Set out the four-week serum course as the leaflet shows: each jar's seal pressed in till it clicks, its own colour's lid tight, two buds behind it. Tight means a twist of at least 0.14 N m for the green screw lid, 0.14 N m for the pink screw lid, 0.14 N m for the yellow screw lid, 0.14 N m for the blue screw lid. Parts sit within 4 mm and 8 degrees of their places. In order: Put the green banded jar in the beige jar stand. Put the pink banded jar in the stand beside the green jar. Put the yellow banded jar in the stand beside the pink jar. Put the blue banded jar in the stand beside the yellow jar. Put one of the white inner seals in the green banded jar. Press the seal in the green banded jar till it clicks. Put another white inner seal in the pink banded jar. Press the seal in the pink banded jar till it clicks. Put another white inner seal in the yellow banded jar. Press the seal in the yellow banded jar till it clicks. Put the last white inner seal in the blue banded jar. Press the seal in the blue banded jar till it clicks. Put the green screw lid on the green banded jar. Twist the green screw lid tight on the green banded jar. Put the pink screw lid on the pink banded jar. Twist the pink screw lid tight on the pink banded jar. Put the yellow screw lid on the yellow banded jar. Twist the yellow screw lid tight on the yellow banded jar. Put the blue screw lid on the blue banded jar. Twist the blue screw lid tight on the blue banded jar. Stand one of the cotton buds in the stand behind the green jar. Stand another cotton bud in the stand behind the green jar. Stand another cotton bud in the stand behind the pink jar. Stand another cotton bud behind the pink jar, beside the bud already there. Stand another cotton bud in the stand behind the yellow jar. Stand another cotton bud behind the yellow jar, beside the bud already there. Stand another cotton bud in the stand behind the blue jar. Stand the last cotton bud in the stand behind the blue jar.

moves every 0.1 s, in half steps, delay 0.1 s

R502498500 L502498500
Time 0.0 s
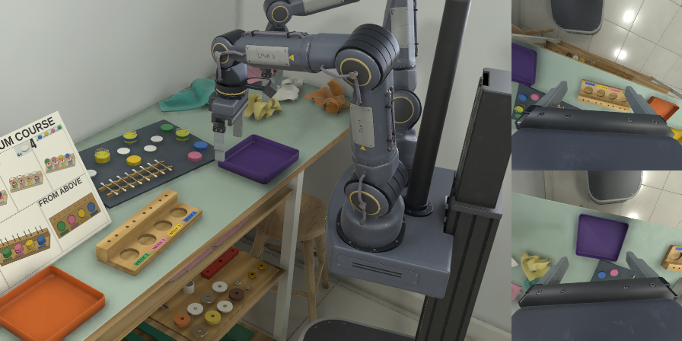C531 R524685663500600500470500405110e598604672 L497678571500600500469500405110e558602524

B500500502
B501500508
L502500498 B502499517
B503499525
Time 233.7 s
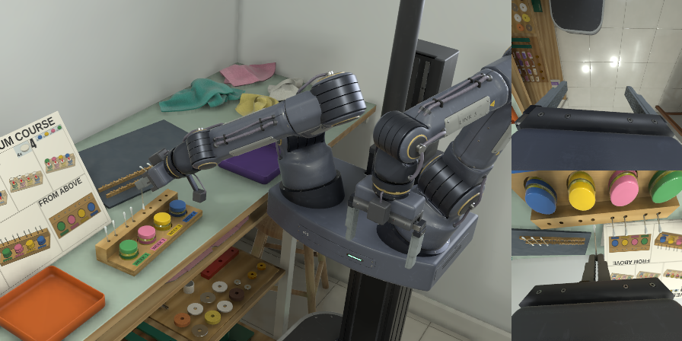C531 R444709578433565537452500412004e550632543 L567678482500600500579500438110e631603523

hold
R500500504
hold
hold
R500500502
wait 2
R500504502
R500510502
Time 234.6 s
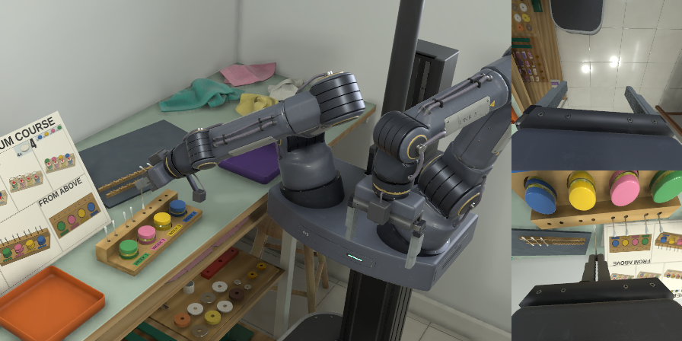C531 R444710578434565537452500412004e549632543 L567678482500600500579500438110e631603523

R500512502
R500510502
R502508502
R502508502
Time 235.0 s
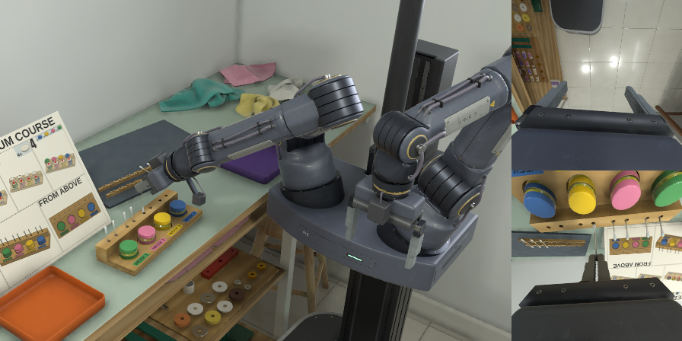C531 R444712578433565537452500412004e549633542 L567678482500600500579500438110e631603523

R502508504
R500508504
hold
hold
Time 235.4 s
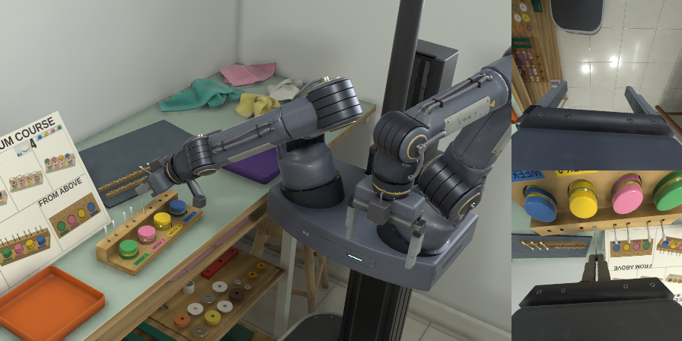C531 R444714578434565537452500413004e548634541 L567678482500600500579500438110e631603523

hold
R502510502
R502522500
R502528502
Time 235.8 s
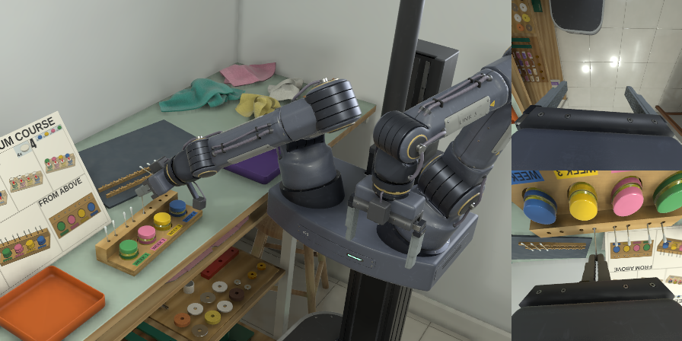C531 R444716578433565537452500412004e547635541 L567678482500600500579500438110e631603523

R500526502
R500520502498500498500
R500510502
R500504502
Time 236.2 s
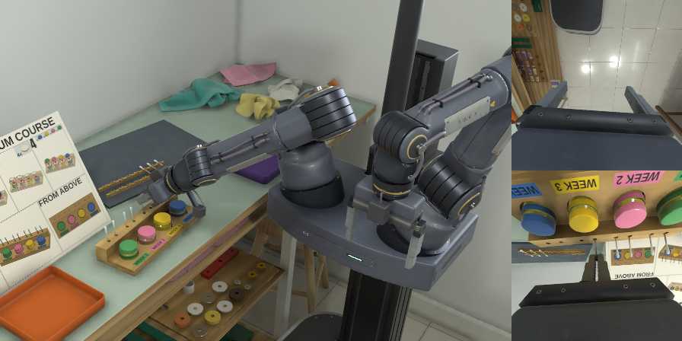C531 R444721578434566537452500413004e545638539 L567678482500600500579500438110e631603523

hold
hold
R502500502500500500515
R502500502500500500509
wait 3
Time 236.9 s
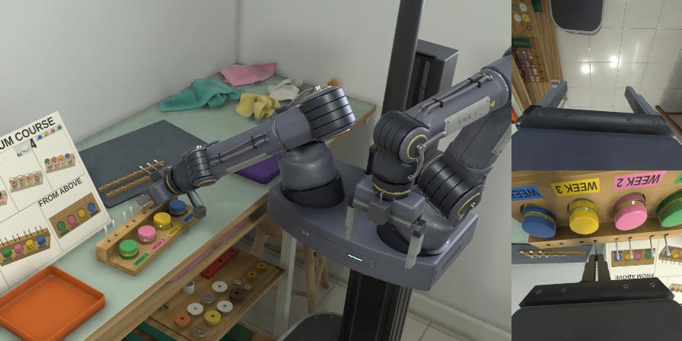C531 R445721578434566537452500412012e545638539 L567678482500600500579500438110e631603523

hold
R500498500
R508490497
R516482493
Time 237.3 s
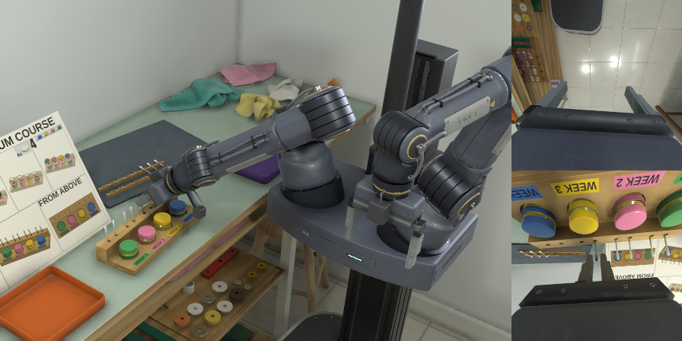C531 R445721578434566537452500412013e545638539 L567678482500600500579500438110e631603523

R523478491
R522480493500500500504
R511490515493502492500
R496502536485504481500
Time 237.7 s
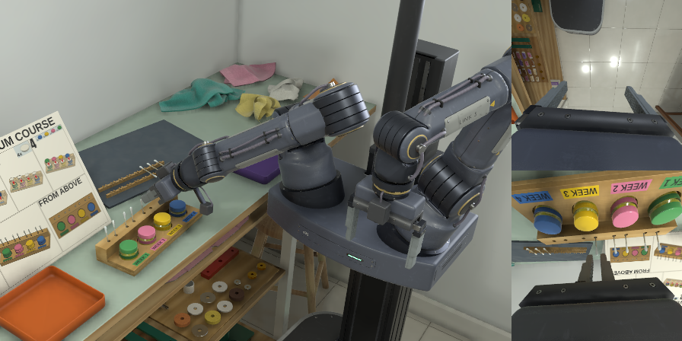C531 R449717576434566536452500412013e552636540 L567678482500600500579500438110e631603523

R487510553482506475500
R484512559480504471500
R486510561480504471500
R486510561478506471500
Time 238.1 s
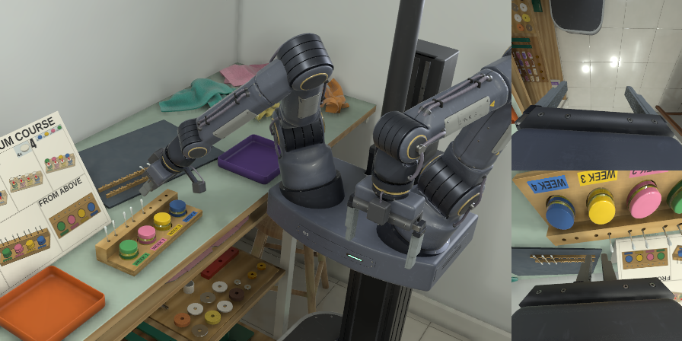C531 R446719587451583527448497414017e533618555 L567678482500600500579501438110e631603523

R488510557478506471500
R490508558480504471500
R490506558480504471500
R491504554478506471500
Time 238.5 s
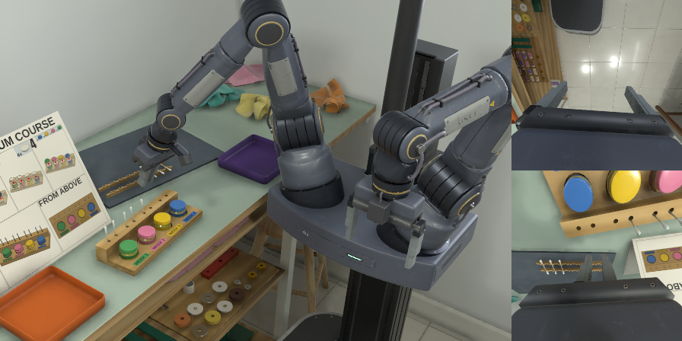C531 R444721601474596513444496417017e510606587 L567678482500600500579500438110e631603523

R490502556478506471500
R490502556478506471500
R489502551478506471500
R489504551478504471500
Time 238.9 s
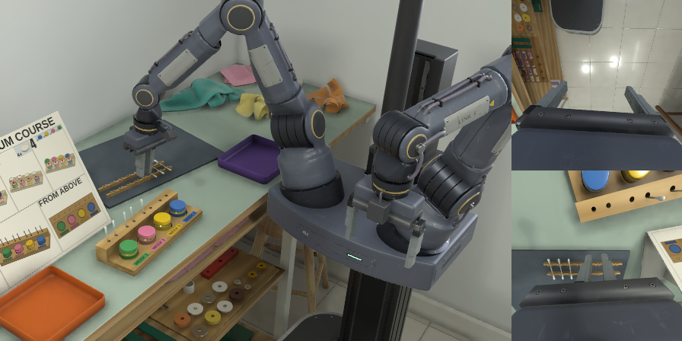C531 R441722613496600497439495421017e498608602 L567678482500600500579500438110e631603523

R490502556480504471500
R490502559480506471500
R492502558478506471500
R492502558478506471500
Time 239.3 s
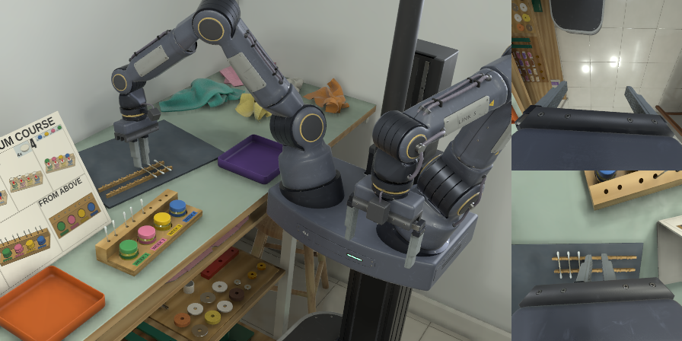C531 R439723623515597483436496423017e487615606 L567678482500600500579500438110e631603523

R490502556480506471500
R491502554478506471500
R493504552478506471500
R493510548480504473500
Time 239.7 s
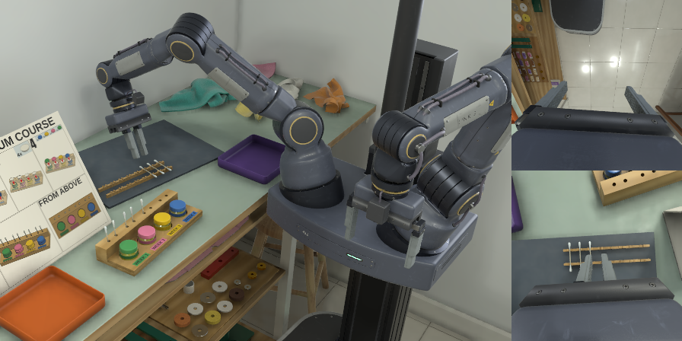C531 R436723636537586464432499427017e469635616 L567678482500600500579500438110e631603523

R496526534487502483500
R499538518494502494500
R502530506
R502518500
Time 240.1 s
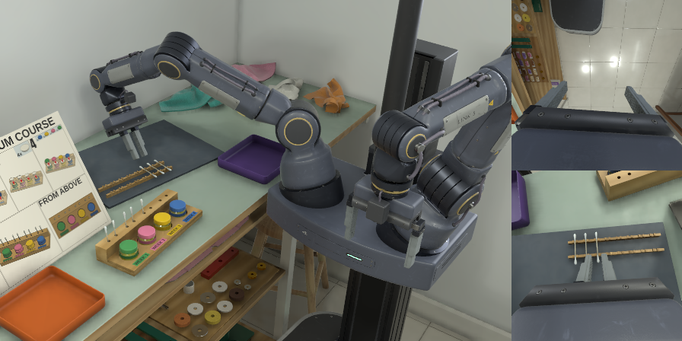C531 R435729641544580458431500428017e463645622 L567678482500600500579500438110e631603523

R502506500
R502500500500500500500
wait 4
R504498500
hold
